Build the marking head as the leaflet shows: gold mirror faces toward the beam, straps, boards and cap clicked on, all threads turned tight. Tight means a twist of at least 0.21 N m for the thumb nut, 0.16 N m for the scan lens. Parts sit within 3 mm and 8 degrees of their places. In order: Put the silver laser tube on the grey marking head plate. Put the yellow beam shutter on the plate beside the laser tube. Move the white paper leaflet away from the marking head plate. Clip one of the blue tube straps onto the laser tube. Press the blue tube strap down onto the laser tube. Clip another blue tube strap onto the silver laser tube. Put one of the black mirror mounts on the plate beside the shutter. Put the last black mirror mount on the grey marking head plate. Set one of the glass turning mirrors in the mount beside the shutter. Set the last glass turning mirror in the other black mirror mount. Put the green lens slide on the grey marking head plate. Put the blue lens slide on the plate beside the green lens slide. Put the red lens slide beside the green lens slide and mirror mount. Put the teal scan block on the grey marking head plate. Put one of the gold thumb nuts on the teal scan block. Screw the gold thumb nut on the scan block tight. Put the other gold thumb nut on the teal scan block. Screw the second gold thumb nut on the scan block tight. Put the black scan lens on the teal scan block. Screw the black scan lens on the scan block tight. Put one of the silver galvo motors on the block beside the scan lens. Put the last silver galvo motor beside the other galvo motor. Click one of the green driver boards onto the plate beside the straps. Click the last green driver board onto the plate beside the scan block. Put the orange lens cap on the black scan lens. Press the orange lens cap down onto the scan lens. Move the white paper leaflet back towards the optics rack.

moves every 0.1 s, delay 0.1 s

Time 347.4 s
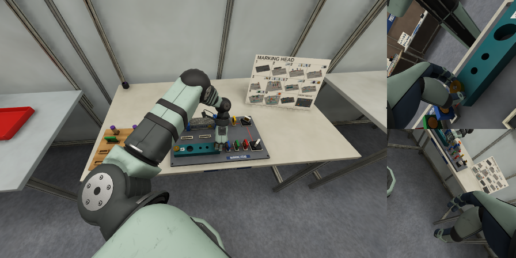C552 R636617205500600500474500597051t512508604i520571605m505571605r492534556e601526193 L529648342501600500505500600021t516478604i519443605m504447605r491464546e500555330 E540552

L497500498500521501500t495477492i499511497
L496500498500516501500
Lt493477491m501505498
hold
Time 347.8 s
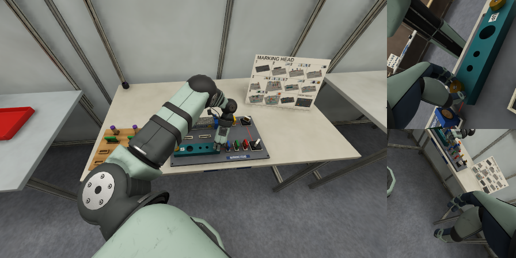C552 R636617205500600500474500597051t512508604i520571605m505571605r492534556e601526193 L529648342500600500529500596021t517478604i519444605m504446605r491464546e504558328 E540552

Lt493477491m501508497
L500500497
L501500497500506500500
L500499497500515500500
